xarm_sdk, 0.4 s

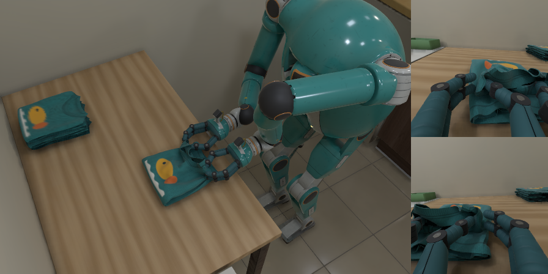R 523 -62 843, 100 7 0, 7 -100 0, 15, tips 0 -17 145, 12 15 147, -12 15 147. L 523 67 844, 98 -3 -19, -2 -100 1, 12, tips 0 15 146, 12 -14 147, -12 -14 147. Base. Camera 857 640 1793, -32 -56 -76, -87 49 0
right.set_servo_cartesian([523.5, -62.5, 842.7, -140.0, -89.9, -35.9])
right.set_gripper_position(98)
right.move_thumb(0.0, -16.8, 145.4)
right.move_index(11.5, 14.8, 146.9)
right.move_middle(-11.5, 14.9, 146.9)
left.set_servo_cartesian([523.3, 67.5, 844.1, 178.2, -79.3, 0.3])
left.set_gripper_position(80)
left.move_thumb(0.0, 15.3, 145.6)
left.move_index(11.5, -13.6, 146.8)
left.move_middle(-11.5, -13.6, 146.7)
base.move(0.0, 0.0, 0.0)

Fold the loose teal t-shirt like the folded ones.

right.set_servo_cartesian([508.9, -64.5, 842.5, -137.0, -89.9, -38.9])
right.set_gripper_position(109)
right.move_thumb(0.0, -16.8, 145.6)
right.move_index(11.5, 15.3, 146.9)
right.move_middle(-11.5, 15.3, 146.9)
left.set_servo_cartesian([508.2, 68.8, 842.8, 177.7, -76.5, 0.5])
left.set_gripper_position(110)
left.move_thumb(0.0, 17.3, 145.6)
left.move_index(11.5, -15.4, 146.7)
left.move_middle(-11.5, -16.2, 146.8)
